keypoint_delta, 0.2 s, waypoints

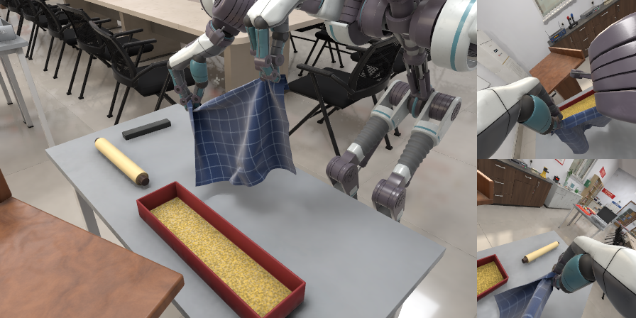R -119 370 824, 0 100 0, -92 0 39, 0, tips 20 51 153, 31 64 155, 5 61 155. L 53 237 665, 0 100 0, 70 0 71, 0, tips 19 -49 154, 29 -63 155, 5 -60 154. Base. Camera 1363, -1 55 84, 100 2 0

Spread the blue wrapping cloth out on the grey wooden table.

R501512499501501501501501501t504529487i498480492m502490494 L501513499499499501499499501t506468487i499521490m501508496 B500500500
